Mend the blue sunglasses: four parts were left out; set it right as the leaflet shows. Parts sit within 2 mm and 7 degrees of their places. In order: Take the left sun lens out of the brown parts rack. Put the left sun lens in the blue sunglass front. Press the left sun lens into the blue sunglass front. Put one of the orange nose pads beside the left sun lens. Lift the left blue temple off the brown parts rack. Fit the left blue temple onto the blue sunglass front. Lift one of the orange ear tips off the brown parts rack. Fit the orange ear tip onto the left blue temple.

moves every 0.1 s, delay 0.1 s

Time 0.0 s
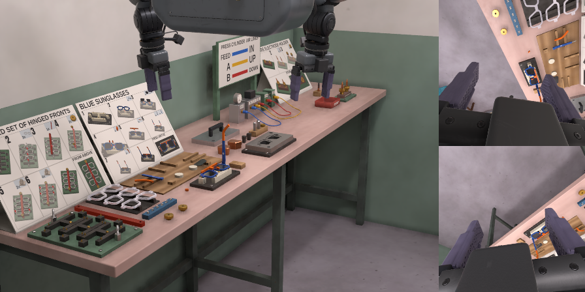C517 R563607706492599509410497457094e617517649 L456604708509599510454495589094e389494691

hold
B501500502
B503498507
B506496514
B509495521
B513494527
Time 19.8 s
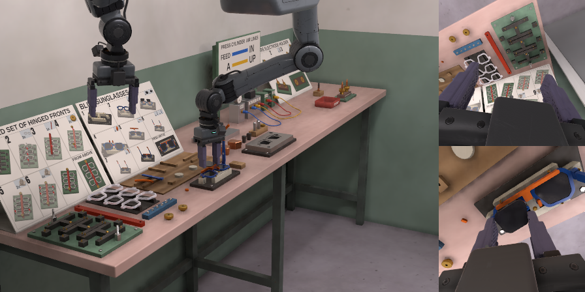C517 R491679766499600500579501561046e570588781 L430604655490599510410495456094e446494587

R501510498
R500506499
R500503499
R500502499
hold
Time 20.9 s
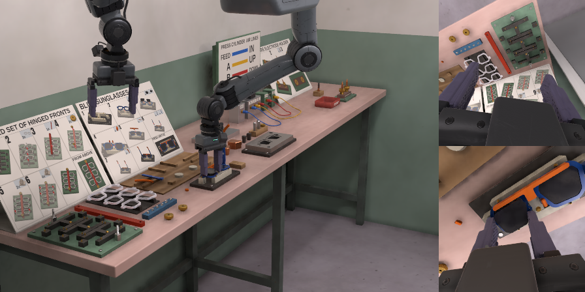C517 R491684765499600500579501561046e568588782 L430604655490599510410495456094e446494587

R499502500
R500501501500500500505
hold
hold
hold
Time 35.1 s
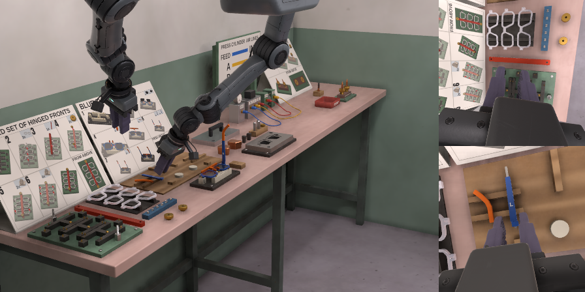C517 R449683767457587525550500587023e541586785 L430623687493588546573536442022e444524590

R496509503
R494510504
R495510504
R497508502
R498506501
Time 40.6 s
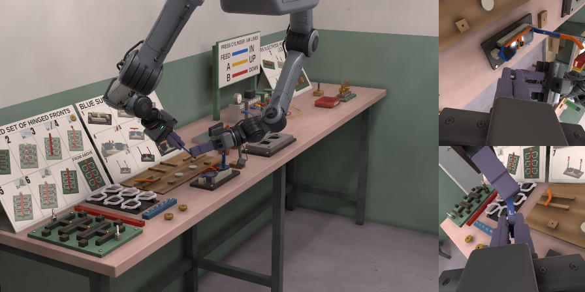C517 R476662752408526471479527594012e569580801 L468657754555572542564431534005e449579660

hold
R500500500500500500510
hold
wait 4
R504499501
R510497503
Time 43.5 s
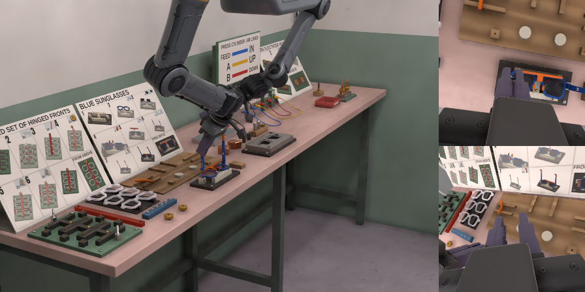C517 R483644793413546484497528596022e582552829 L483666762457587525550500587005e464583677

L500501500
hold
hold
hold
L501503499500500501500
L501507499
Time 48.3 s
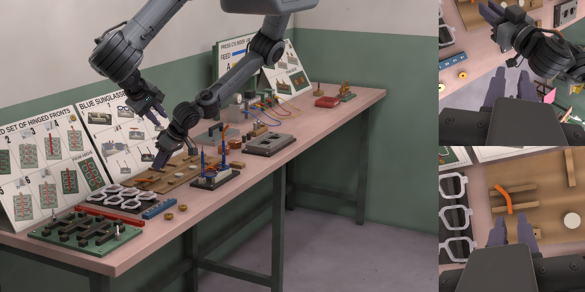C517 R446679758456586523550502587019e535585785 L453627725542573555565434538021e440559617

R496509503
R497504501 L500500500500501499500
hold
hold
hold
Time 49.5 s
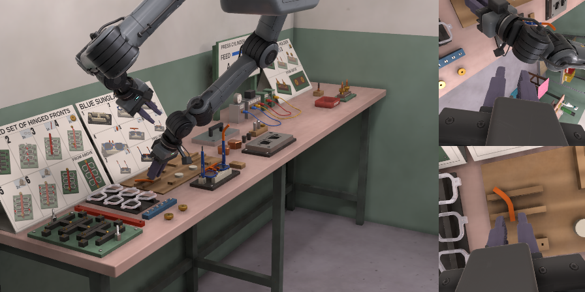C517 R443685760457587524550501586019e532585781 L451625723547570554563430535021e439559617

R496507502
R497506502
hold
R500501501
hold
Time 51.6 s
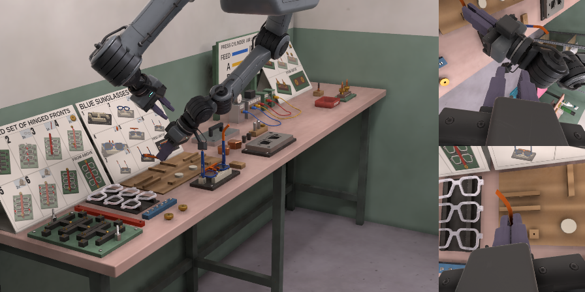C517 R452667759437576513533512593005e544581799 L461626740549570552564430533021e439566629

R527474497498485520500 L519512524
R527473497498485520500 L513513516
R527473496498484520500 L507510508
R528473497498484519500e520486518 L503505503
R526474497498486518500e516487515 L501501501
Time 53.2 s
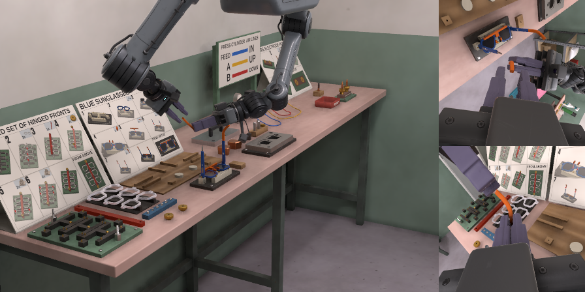C517 R478642756408525469474520594006e566568819 L469632750550570552564430532021e442573641

L502504504499501501500
L505509507498502501500
L507510508
L507509507499501500500
L505507505
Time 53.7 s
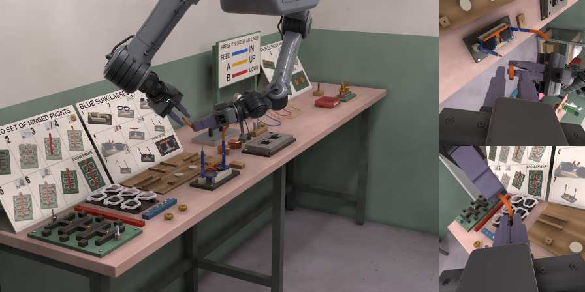C517 R478642756408525469474520594006e566568819 L471635753550571549565432532021e443574645

L503505504
L502503502
hold
L500500500
L500500500500500500479
hold
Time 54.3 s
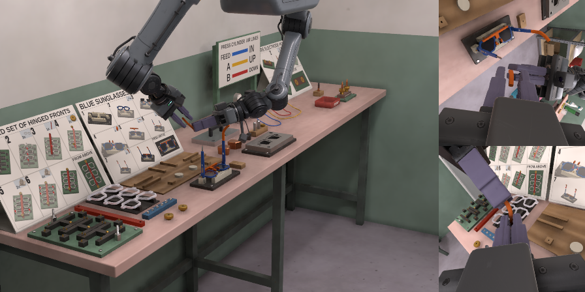C517 R478642756408525469474520594006e566568819 L473637754550571549566432532021e444575648

hold
hold
hold
L500500500
hold
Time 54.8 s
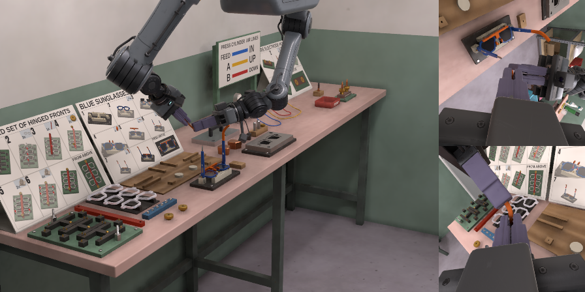C517 R478642756408525470474520595007e566568819 L473637754550571549566432532003e444575648

hold
R500500500500500500515
hold
hold
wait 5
R506498502
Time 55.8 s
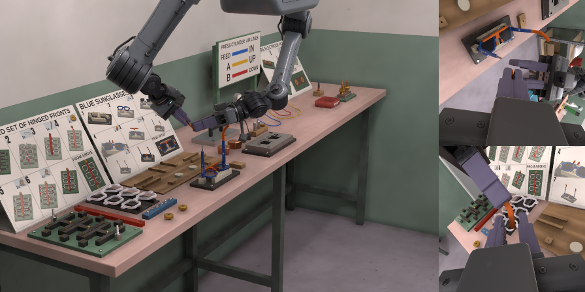C517 R478642756408525470474520594022e566568819 L473637754550571549566432532003e444575648

R517495505
R527492512
R530489518
R528486526e518477516 L502501501499498503500
R525485532e517472518 L505503503498494507500
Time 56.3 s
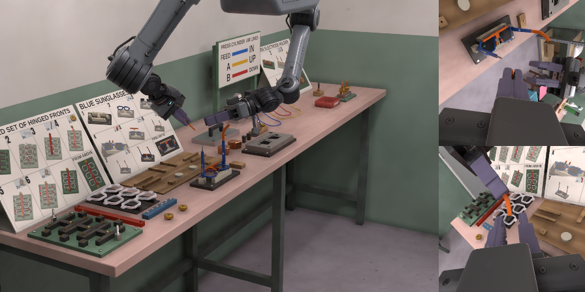C517 R491638764408526470474520595022e575560825 L473637754548572549566433534003e444575648

R522485535e518472516 L508504504496490511500
R520486533e518472514 L509504505494487515500
R516487529e515476510 L510504506493485517500
R514489524e512480508 L511504506494485517500
R510493516 L511504505494484518500
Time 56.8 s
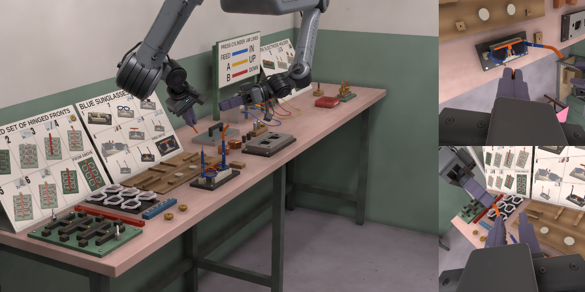C517 R500631780408526470474520595022e582548831 L477639757519585549571453553003e450578647

L511503505493484518500e511508517
L511503504492484518500e501502527
R499500500 L511503504493484518500
L511504503493485517500
L510506502494486516500
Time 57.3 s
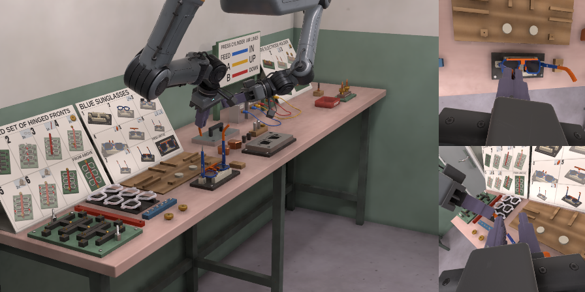C517 R502629782408525470474520594022e584544832 L484642759473590534559487579003e453581664

L507509502495489512500
L504513501497493508500
L502512500498497504500
L501508500499499502500
L501504501
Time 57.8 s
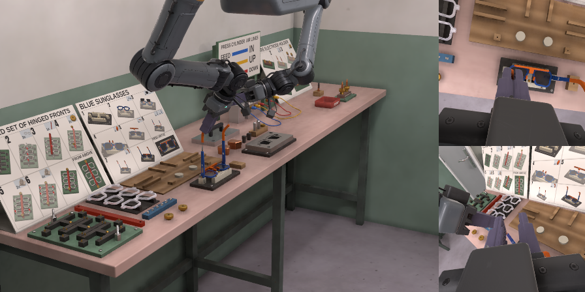C517 R502629782408525470474520594022e584544832 L486647760457587525550500586004e455579676

L501502501
hold
hold
hold
L499501500499499499500
L498501500498499498500
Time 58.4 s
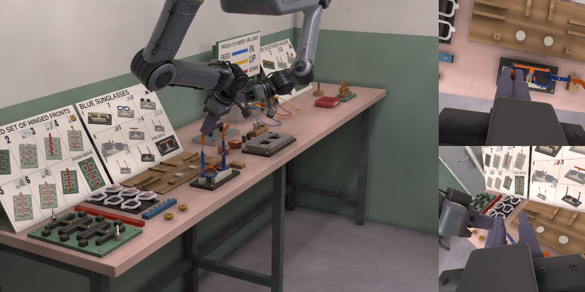C517 R502629782408525469474520594022e584544832 L487648760457587525550500587005e456580677

L498502499498499498500
L499503499
L499503500499500500500
L500503501
L500503500
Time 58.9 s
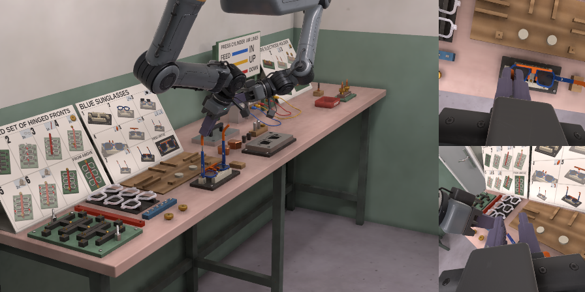C517 R502629782408525469474520594022e584544832 L486649760458588522549501587005e458581676

L500503500
L500504500
L501504500
L500505500
L499506500
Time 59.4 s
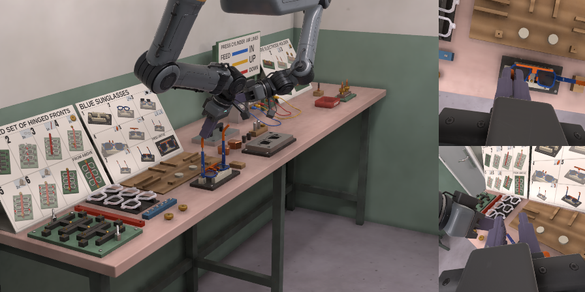C517 R502629782408525469474520594022e584544832 L486651760458588522549501587005e458581677

L500507499
L500507499
L500506500
L500507499
L500508499
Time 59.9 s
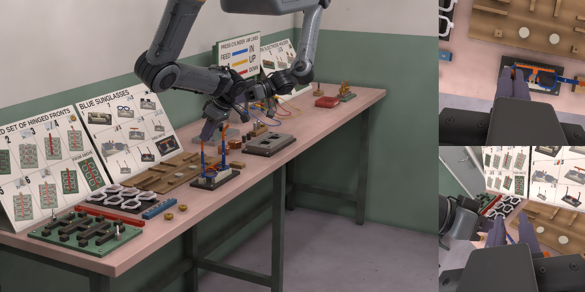C517 R502629782408525469474520594022e584544832 L486653760458588522549501587005e458581677

L500508499
hold
hold
L499504498
L499503498500500499517
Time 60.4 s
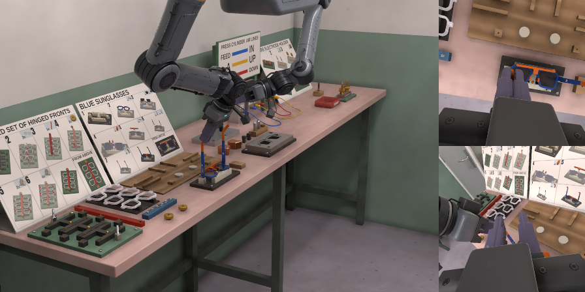C517 R502629783408525469474520594022e584544832 L486654760458588523549501587005e458581678

hold
hold
hold
hold
hold
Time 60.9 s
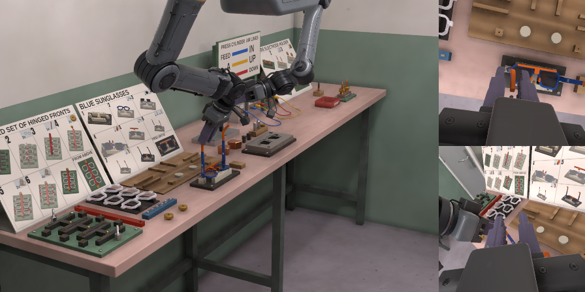C517 R502629782408525469474520594022e584544832 L486655760458588523549501587022e458581677

hold
hold
L506487497
L512473494500500500528
L515466491
L516463491
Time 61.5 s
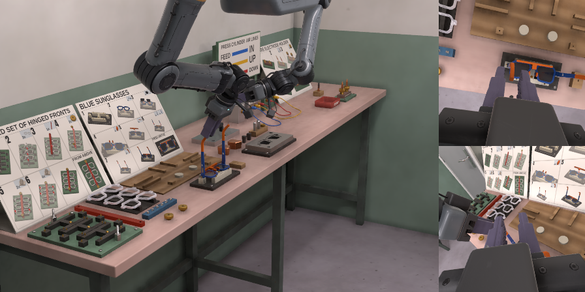C517 R502629782408525469474520594022e584544832 L490645757459588523549501587022e457581675

L515460492
L513461494
L510467495
L508474496e508504498
L504485498e507503498
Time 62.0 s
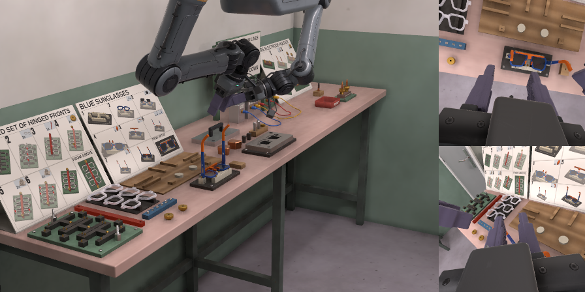C517 R502629782408525469474520594022e584544832 L496628754459588523549501587050e459582673

L501495499e503501500
Le500500501
hold
hold
hold
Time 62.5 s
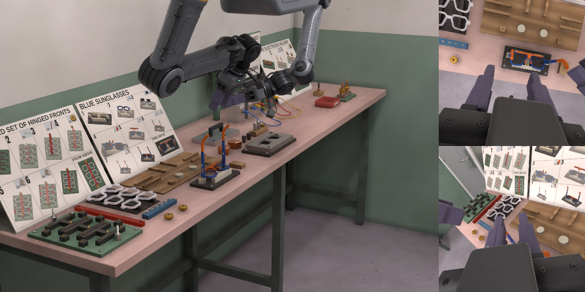C517 R502629782408525469474520594022e584544832 L497625753458588523549501587050e461583673

hold
hold
hold
hold
hold
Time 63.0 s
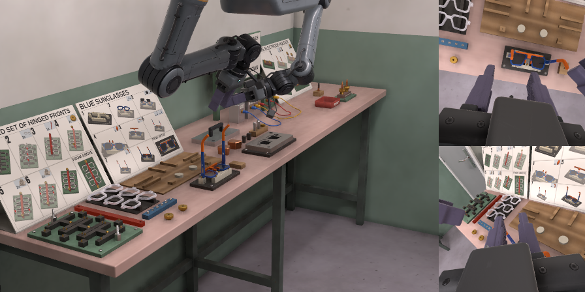C517 R502629782408525469474520594022e584544832 L497625754458588523549501587050e461583673

done
